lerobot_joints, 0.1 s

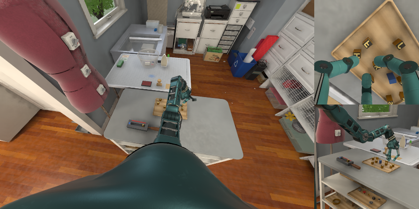R joints 5 44 57 -37 -85 -116, 625 -112 815, -1 -1 -100, -32 95 0, 31, tips 0 -24 153, 21 12 152, -20 12 152. Torso joints 611. Base. Camera 102 10 1495, 57 8 -82, 14 -99 0
{"j1.pos": 4.7, "j2.pos": 44.5, "j3.pos": 57.4, "j4.pos": -36.8, "j5.pos": -85.3, "j6.pos": -116.0, "grip.pos": 21, "thumb_x.pos": 0.0, "thumb_y.pos": -24.1, "thumb_z.pos": 152.5, "index_x.pos": 20.6, "index_y.pos": 11.9, "index_z.pos": 152.2, "middle_x.pos": -20.4, "middle_y.pos": 11.8, "middle_z.pos": 152.3, "t1.pos": 610.5, "forward.pos": 0.0, "left.pos": 0.0, "turn_left.pos": 0.0}

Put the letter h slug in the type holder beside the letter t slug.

{"j1.pos": 5.7, "j2.pos": 49.0, "j3.pos": 45.3, "j4.pos": -37.2, "j5.pos": -78.4, "j6.pos": -111.9, "grip.pos": 21, "thumb_x.pos": 0.0, "thumb_y.pos": -24.1, "thumb_z.pos": 151.9, "index_x.pos": 21.0, "index_y.pos": 11.8, "index_z.pos": 152.3, "middle_x.pos": -20.5, "middle_y.pos": 12.1, "middle_z.pos": 152.4, "t1.pos": 610.5, "forward.pos": 0.0, "left.pos": 0.0, "turn_left.pos": 0.0}
